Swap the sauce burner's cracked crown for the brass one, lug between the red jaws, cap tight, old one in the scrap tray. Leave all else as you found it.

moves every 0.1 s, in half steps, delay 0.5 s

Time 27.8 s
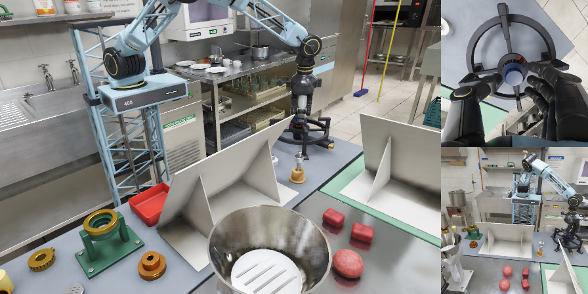C529 R576614522502600507532493594051t500462676i530535678m500536678r470535678e475487504

R499498502500590500500
R500500500500590500500
R499500502500590500500
R499500502500590500500
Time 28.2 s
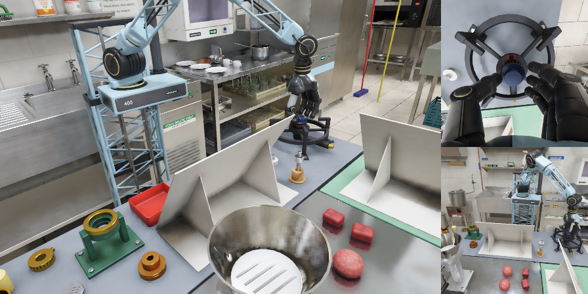C529 R576614522506600504585492552050t500462676i530535678m500535678r470535678e475481514

R499500502500590500500
R500500500500590500500
R500500500500592500500
R499500502500594500500e515504546
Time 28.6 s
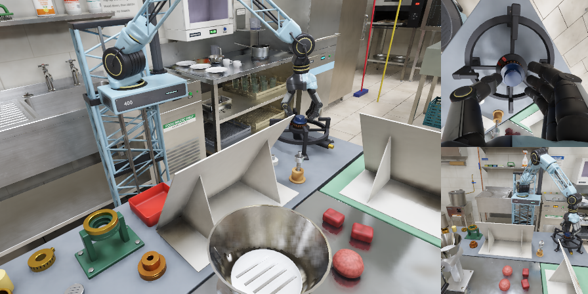C529 R576614522507600499599493487050t500462676i530535678m500535678r470535678e477476526

R499500502500594500500
R500500500500594500500
R500500500500594500500
R500500500500596500500
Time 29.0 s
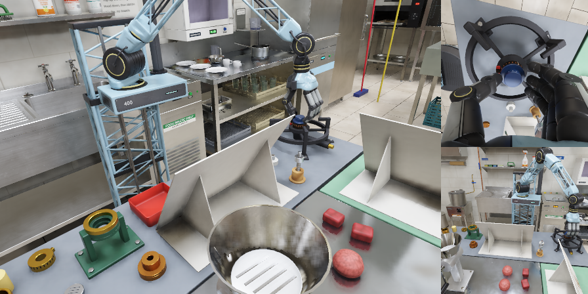C529 R576613522505600495569493428050t500462676i530535678m500535678r470535678e480475538

R500500500500598500500
R500500500499598502500
R498500499499598502500
R500500500500598500500
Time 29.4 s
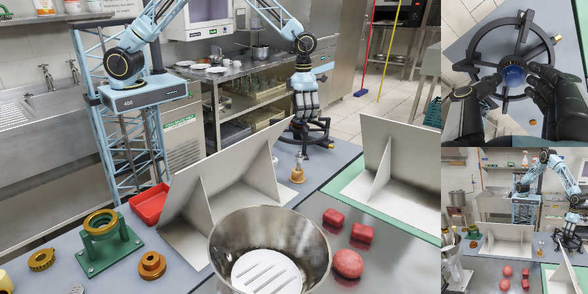C529 R576614522500600493505493400050t500462676i530535678m500535678r470535678e484476548

R498500499500598500500
R500502500500598500500t500502500i500498500m500498500r500498500
R503504499500598500500t500505500i500495500m500495500r500495500
R503504499500594500500t500508500i500491500m500492500r500492500
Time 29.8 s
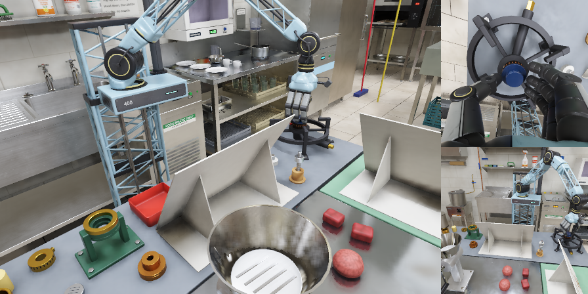C529 R576614522495600495437493423050t500462676i530535678m500535678r470535678e488479557

R505506498500562500500t500511500i500490500m500490500r500490500
R510504497500518500500t500508500i500494500m500494500r500494500
R508502501500466500500t500507498i500498499m500496499r500498499
R505504504500424500500t500515493i500495497m500489496r500495497
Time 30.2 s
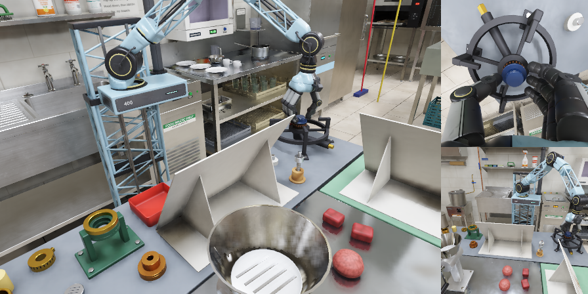C529 R576614522493600499401493486048t500463676i530534678m500534678r470534678e491483563

R502504505500402500500t500523489i500490496m500482495r500490496
R501502503498396499500m500482495
R499500504499396497500t500521492i500490498m500476494r500491498
R497500501501398498500m500474494r500494499
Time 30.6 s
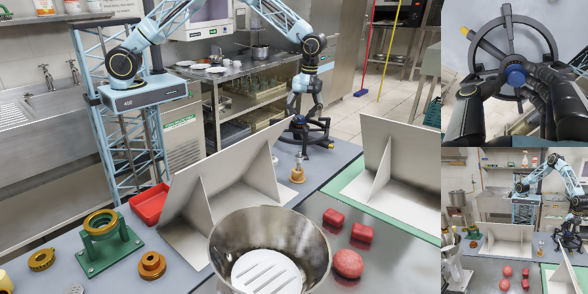C529 R577614522492600502402492519036t500473676i530524678m500532679r470525678e493486566

R496500499501398498500t500520492i500495499m500472493r500495499
R496500499501398498500t500521491m500471492
R496500499501398498500i500497499m500471493r500497500
R497500497501398498500m500470492
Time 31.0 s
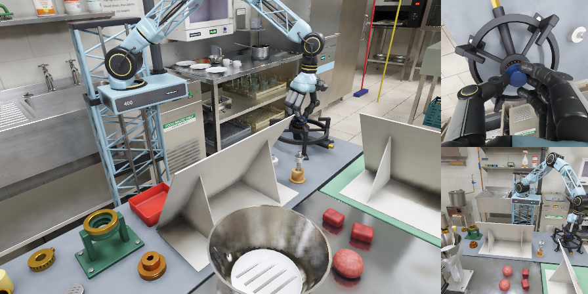C529 R577614523492600496413491452031t500480672i530516674m500535678r470516674e492484563

R498500495501400498500
R500500494500402500500t500519492i500500501m500472493e479486441
R500500494500402500500t500518493i500501501m500473493r500501501
R501500492502404501500t500517493i500502501m500474493r500502501
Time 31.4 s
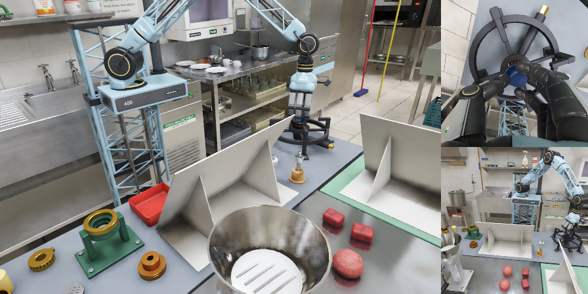C529 R576614524497600492468492405031t500481673i530510673m500535679r470510673e488479557

R502502494500404500500t500516494i500502501m500476494r500503501
R503502492501404498500t500515495i500502501m500478495r500503501
R503502492501406498500t500514495i500502501
R505502493500406500500t500513495i500503501r500502501
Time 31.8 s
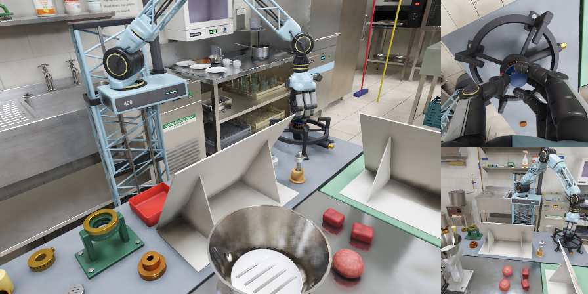C529 R574614524502600492539492408031t500480674i530509673m500534679r470509673e483475548

R504502495500406500500t500512496m500480495r500502501
R505502493500406500500r500502501
R504502495500406500500m500481495
R506502496500406500500
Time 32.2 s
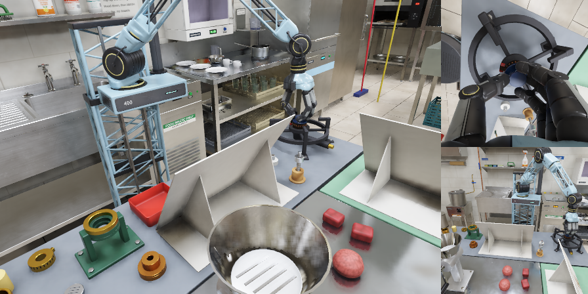C529 R573614523507600496589492455031t500479674i530511674m500533679r470512674e479474536

R506502496500406500500
R506502496500406500500
R506502496500406500500
R506502496500406500500
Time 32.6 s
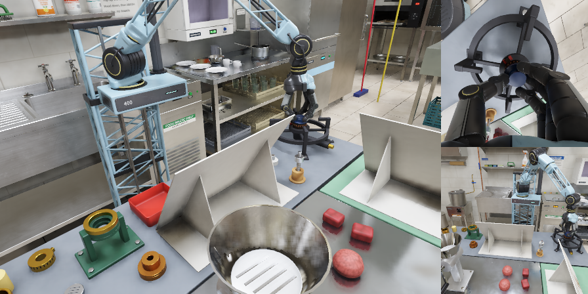C529 R574614521508600501598492521031t500478675i530513675m500532679r470514675e475476523

R507502498500406500500
R507502498500406500500e505544457
R506502500498408499500
R504502499498408499500t500510497m500482496r500501500
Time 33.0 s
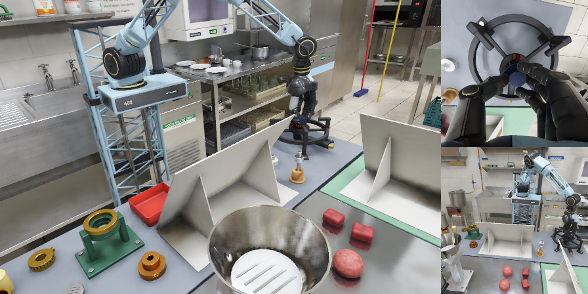C529 R574614521505600506562492578031t500478675i530513675m500533680r470514676e474481511

R504502501498406499500t500504498m500492498
R503502503498402499500t500499500m500499500r500499500
R501502503498420499500i500501500m500501500r500501500e507532479
R500502500500458500500
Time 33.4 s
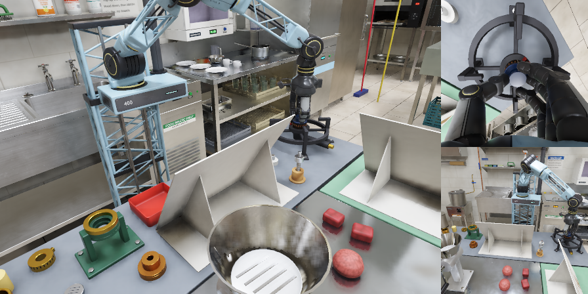C529 R576614520500600508499492600031t500478675i530513675m500533680r470514676e474490501

Rt500499500i500502500m500501500r500502500
Rt500498500i500503500m500502500r500503500
Rt500493501i500508501m500505500r500507501
Rt500487501i500515502m500506499r500514502
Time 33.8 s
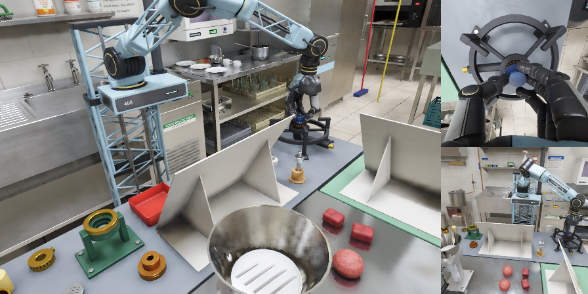C529 R577614521495600506436492577034t500477675i530513675m500534680r470514676e476497496

R497498503500526500500t500484501i500516502m500505499r500516502
R494494506500562500500t500490501i500512502m500502499
R494490506500584500500t500496500i500507501m500499499r500507501
R497494503500592500500m500498499
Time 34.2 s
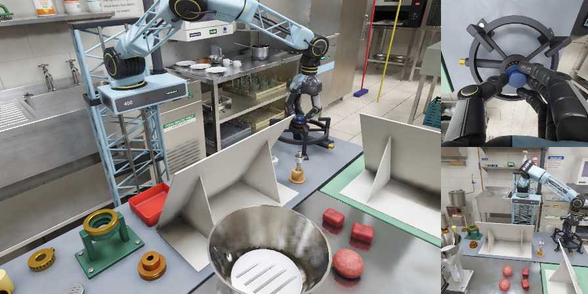C529 R577614521495600506429492569037t500476675i530516675m500536680r470517676e476499494

R500498500500594500500t500501500i500502500m500497500
R499500502500592500500m500497500r500501500
R499498502501590498500m500497500
R500498500501590498500m500497500
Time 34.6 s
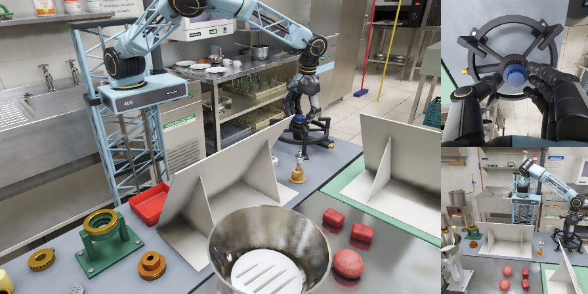C529 R576614522496600507452492587055t500462676i530532678m500541679r470532678e476497496

R498498499502590501500
R499498502502590501500
R500500500501590498500e502472543
R498500499500590500500
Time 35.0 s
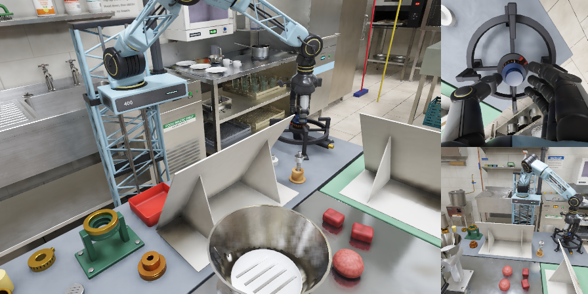C529 R576613522501600507520493598052t500463676i530535678m500538678r470535678e475489503

R500498500500590500500
R499500502500588500500
R499498502500588500500
R500500500500590500500
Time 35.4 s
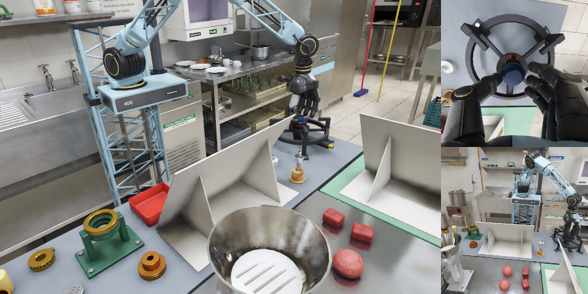C529 R576613522506600505577492563049t500463676i530535678m500535678r470535678e475482512

R500500500500590500500
R499500502500590500500
R499498502500590500500
R499500502500592500500
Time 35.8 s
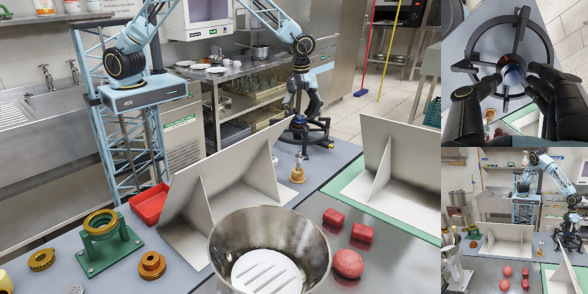C529 R576613522507600500600493502049t500463676i530535678m500535678r470535678e476477523

R499500502498592499500
R500500500498592499500
R500500500500594500500
R500500500500596500500
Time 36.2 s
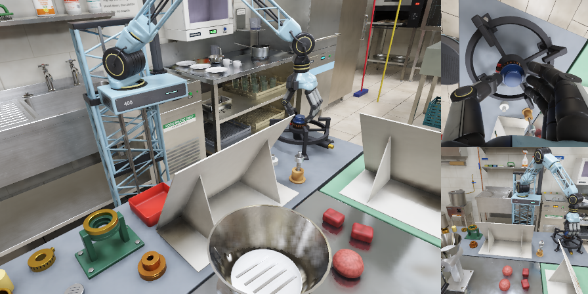C529 R576613522506600496578493438049t500463676i530535678m500535678r470535678e479475535

R498500499500596500500e517514536
R499500502500596500500t500503500i500498500m500497500r500497500
R502504501500596500500t500506500i500495500m500494500r500494500
R503506503500594500500t500509500i500491500m500491500r500491500
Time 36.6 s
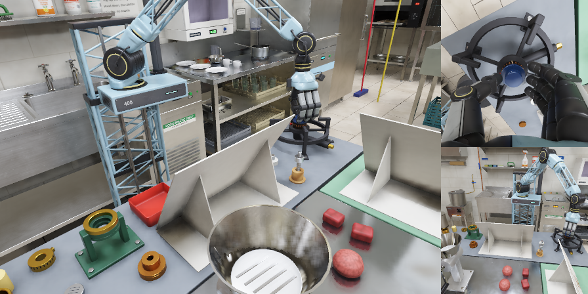C529 R576613522502600493520492402049t500463676i530535678m500535678r470535678e483475547

R507504505500564500500t500511500i500489500m500489500r500489500
R508504507t500511500i500489500m500499500r500489500
R506504508500472500500t500507498i500499499m500494498r500498499
R500504511500426500500t500515493i500496498m500487496r500495497
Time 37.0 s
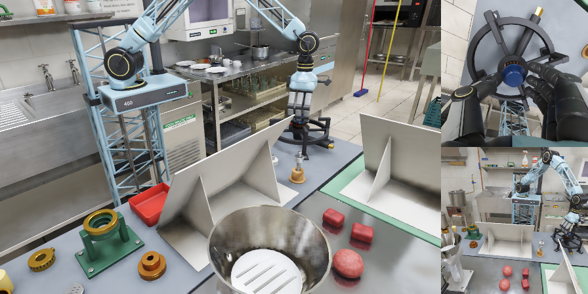C529 R576613522496600494450493414046t500464676i530534678m500534678r470534678e486478555

R495504507500404500500t500523488i500492496m500479494r500491495
R494502504500398500500m500478494
R493502502500398500500t500523490i500490497m500474493r500491497
R492502499500402500500t500521491i500494499m500473493
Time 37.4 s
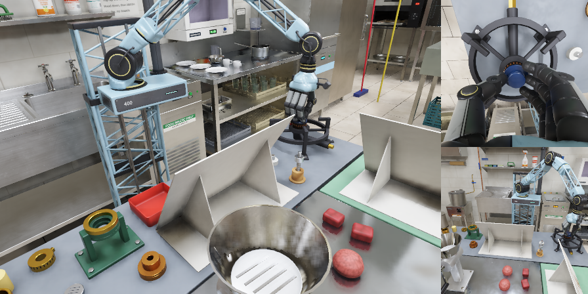C529 R577614523494600495423492436035t500475676i530522678m500533679r470522678e490481560

R492500497502404501500m500472493r500496500
R493500495502404501500t500521491i500498500m500471492
R494500494502404501500
R496502492502404501500t500522490i500498499m500470492r500498499
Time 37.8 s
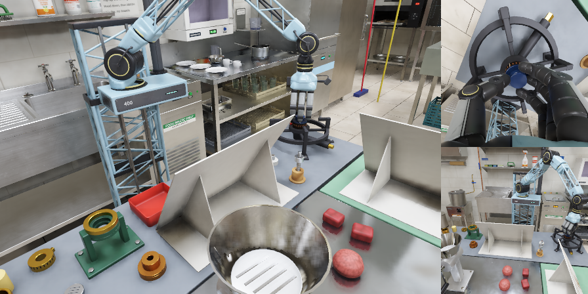C529 R576614524498600492481491402031t500480673i530515674m500534679r470514674e487478555

R497500490502406501500
R499500491502408501500e481504427
R500502489502408501500
R502502488502408501500
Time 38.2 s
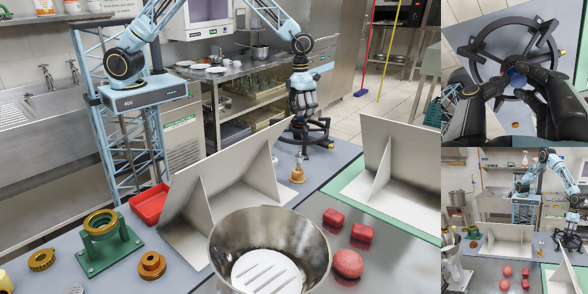C529 R574614524504600492550491414031t500480673i530510673m500534679r470509673e482475546

R504502489500408500500
R504502489499408502500
R506502489499408502500
R508502490500408500500
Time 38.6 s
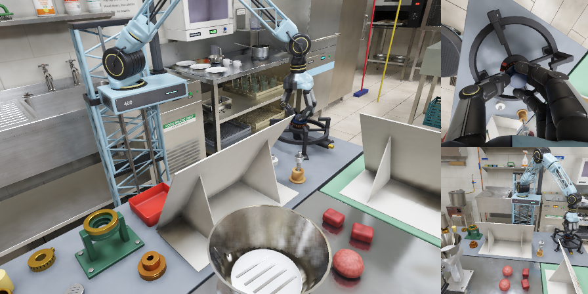C529 R573614523507600497593492465030t500480674i530509673m500534679r470508672e478474534

R510502491500408500500
R510502491499408502500
R511502493497410501500
R511502493498410499500
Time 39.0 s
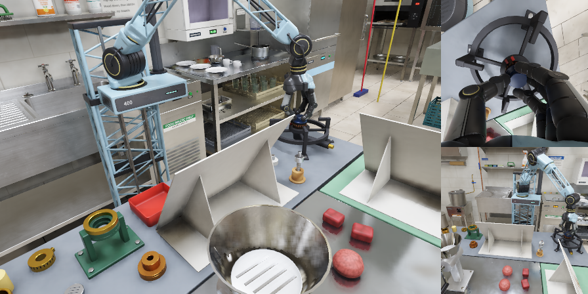C529 R573614522507600502595492531030t500480674i530509673m500534679r470507672e474476520

R510502495498408499500
R511502498498408499500
R511502500498408499500t500521491m500468491e510544465
R510502501498408499500e511544470
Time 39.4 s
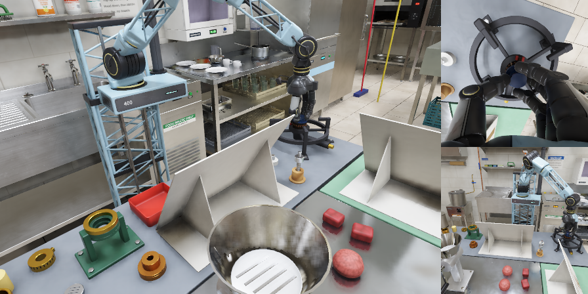C529 R574614520504600507554492584030t500481673i530509673m500534679r470507672e473483508

R510502501498406499500e513540477
R508502503498410499500e512536483
R506498502498440499500t500519492i500500501m500468490r500500501
R502494501498476499500
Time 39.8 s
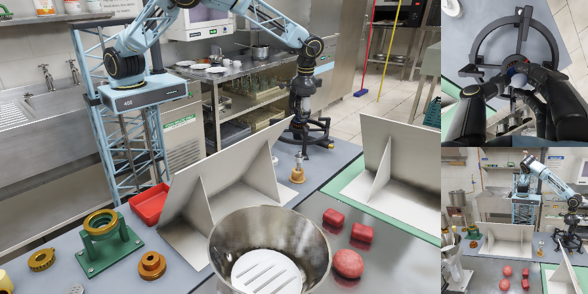C529 R575614520499600508490492599030t500481673i530509673m500535680r470507672e474490500

Rt500518493i500501501
R500494500t500517494m500469491r500501501
Rt500515494i500502501m500470491
Rt500514495m500473493r500502501
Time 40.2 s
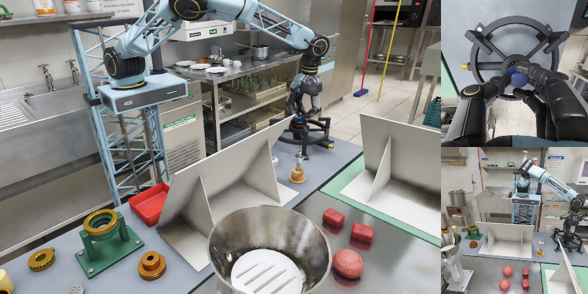C529 R577614520494600506432492573030t500482674i530509673m500535680r470507672e476499494

R500496500t500511495i500503501m500474493r500503501
R500480500t500510496i500503501m500475493r500503501
R498462499501502498500t500510496i500503501m500474493r500503501
R479450493500510487500
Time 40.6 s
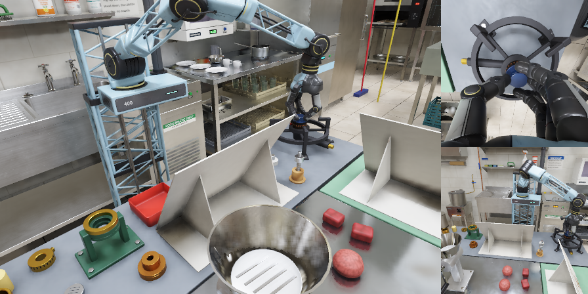C529 R577613520494600505428492569031t500481675i530509674m500535680r470508674e476500494

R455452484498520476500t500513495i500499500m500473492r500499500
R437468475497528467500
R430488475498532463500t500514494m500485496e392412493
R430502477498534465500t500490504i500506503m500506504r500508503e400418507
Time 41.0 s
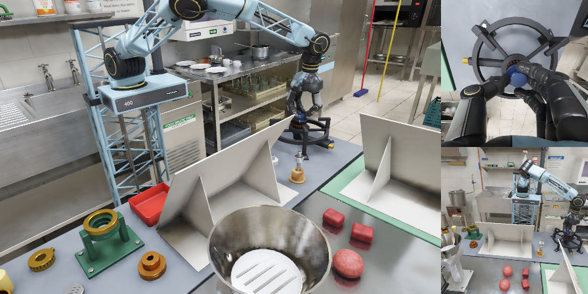C529 R577611521495600505428492569031t500480675i530512675m500535680r470511675e476499494

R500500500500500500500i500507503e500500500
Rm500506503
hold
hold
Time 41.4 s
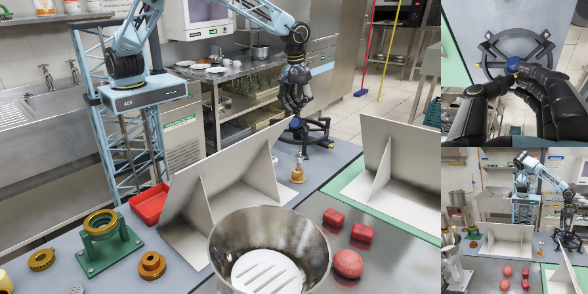C529 R568603517514599502441507580000t500490671i530512675m500511673r470511675e461483493

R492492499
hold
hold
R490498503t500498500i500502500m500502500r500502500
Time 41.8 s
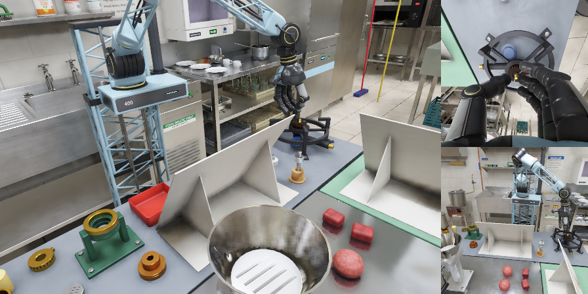C529 R568604516518598502444509582014t500480675i530518678m500518678r470518678e455478493

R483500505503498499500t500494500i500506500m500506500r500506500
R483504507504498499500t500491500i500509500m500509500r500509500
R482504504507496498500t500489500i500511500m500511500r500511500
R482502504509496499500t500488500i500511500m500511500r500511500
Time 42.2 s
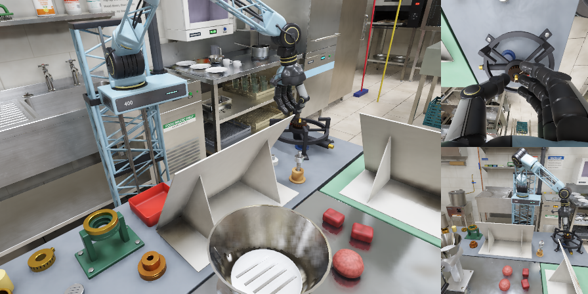C529 R567603516518598502443509582016t500479675i530519678m500518678r470518678e455479493

R482504502511494500500t500488500i500511500m500511500r500511500
R482504504513494498500t500488500i500511500m500511500r500511500
R482504502514494497500t500488500i500511500m500512500r500512500
R480504501516492497500t500488500i500512500m500512500r500512500
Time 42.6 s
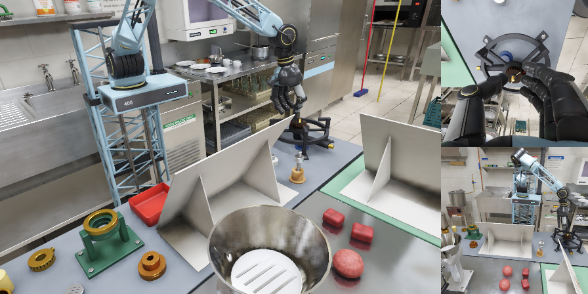C529 R564603517518598504443507582029t500473676i530525678m500525678r470525678e453478492

R481506500516492497500t500488500i500512500m500512500r500512500
R481506500518492498500t500488500i500512500m500511500r500511500
R481504500518492498500t500488500i500511500m500511500r500511500
R482504498518492498500t500487500i500511500m500511500r500511500
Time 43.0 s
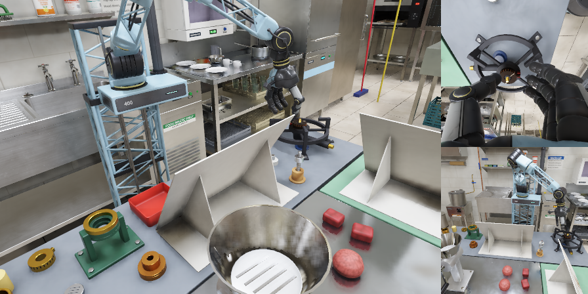C529 R560604518519597513439502580056t500460676i530539678m500539678r470539678e449480486

R482504498516490497500t500487500i500511500m500512500r500512500
R479506499516492497500t500488500i500512500m500512500r500512500
R480508497516492497500t500487500i500512500m500512500r500512500
R480510497516492497500t500487500i500512500m500511500r500511500
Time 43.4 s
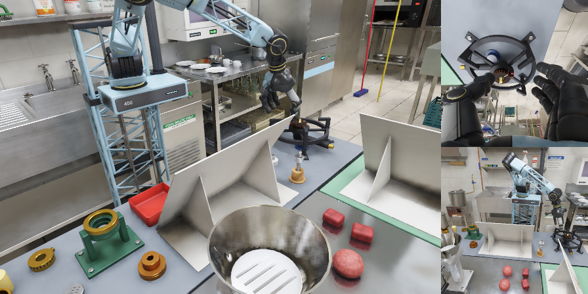C529 R556605519520595525435494576083t500446676i530553678m500553678r470553678e443486477

R480512497516492497500t500488500i500511500m500511500r500511500
R482512498513494498500t500490500i500511499m500511499r500511499
R484514498511494498500t500490500i500511500m500511500r500511500
R485516501511496498500t500488500i500511500m500508500r500511500
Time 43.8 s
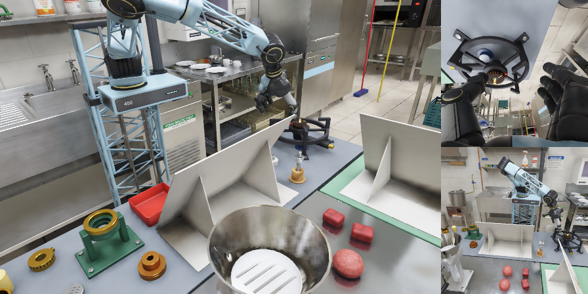C529 R552606519520591537430487570112t500432676i530567678m500567679r470567678e436494468

R487518502509496499500m500507500
R490520503
R494526506504498499500
R497532509
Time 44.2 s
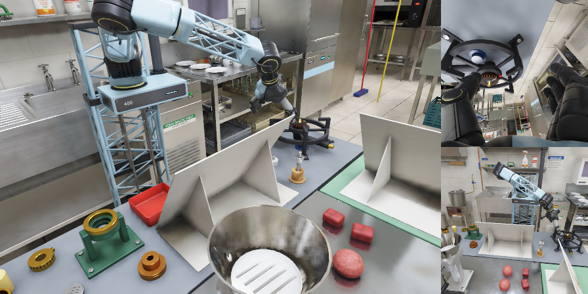C529 R548608518519586547426481565140t500418676i530582678m500581678r470582678e431504460

R497536508
R499536510
R499532510
R501528509
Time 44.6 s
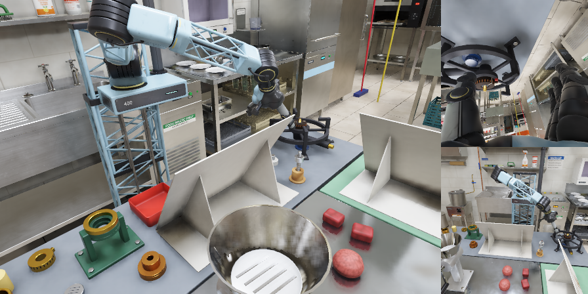C529 R545612519519583552424478562152t500407676i530591678m500591678r470591678e428510456

R503526510
R504526508
R505526504
R509524503
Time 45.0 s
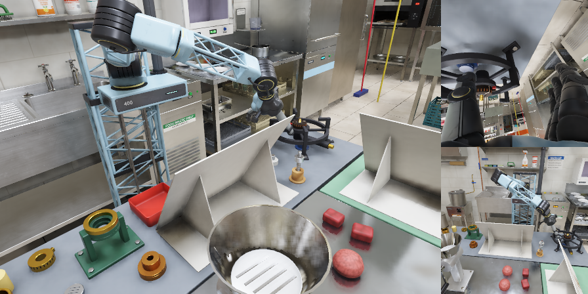C529 R545620521519582553424478561152t500407676i530591678m500591678r470591678e430515454

R509522505
R509520505
R507516505
R506510502
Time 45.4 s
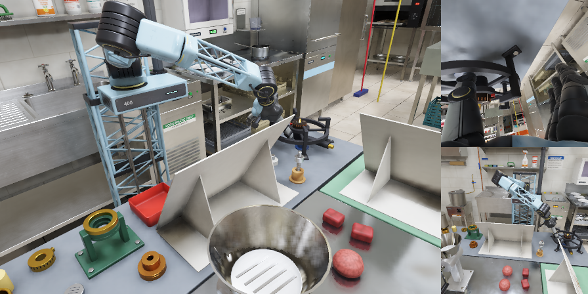C529 R545626523519582553424477561152t500407676i530591678m500591678r470591678e433518454

hold
hold
hold
hold
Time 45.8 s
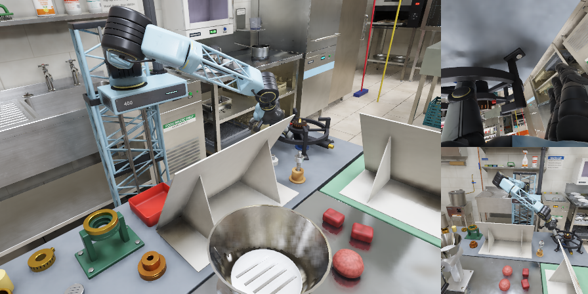C529 R547630524519582553424477561152t500407676i530591678m500591678r470591678e436521454

hold
R504502501
R508504503
R509504503
R509504503
R509504503
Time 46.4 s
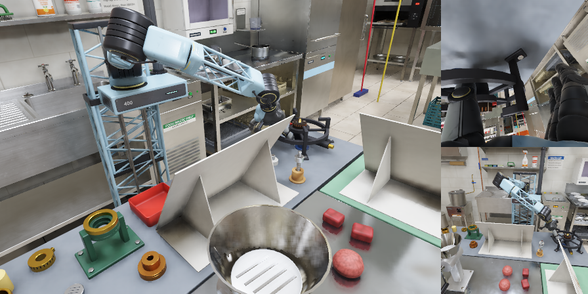C529 R548631524519582553424478561152t500407676i530591678m500591678r470591678e437522454

R511504504
R509504503
R508504503
R504504501
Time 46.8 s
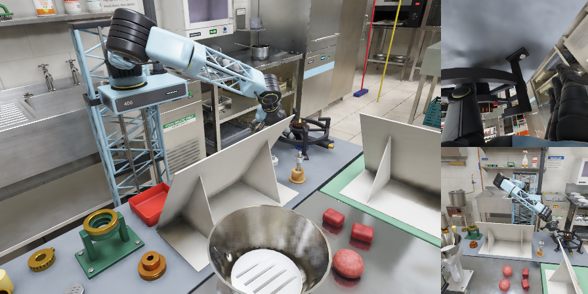C529 R549632524519582553424478561152t500407676i530591678m500591678r470591678e438522454

R502506501
R500508500
R500508500t500499499
R500506500
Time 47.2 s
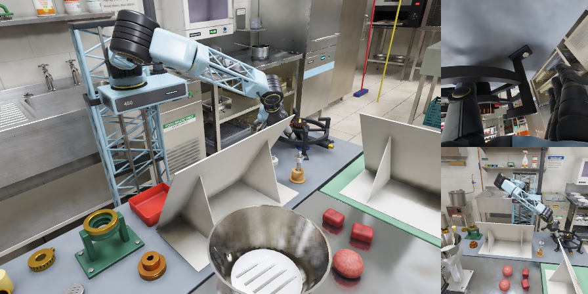C529 R551633525519583553424478561152t500408676i530591678m500591678r470591678e440523455

R500500500
hold
hold
hold
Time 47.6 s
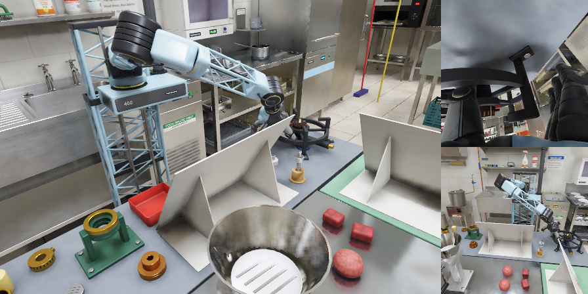C529 R552634525519583553424478561152t500408676i530591678m500591678r470591678e441524455

hold
hold
R499502502496502499500
R502512507490508492500
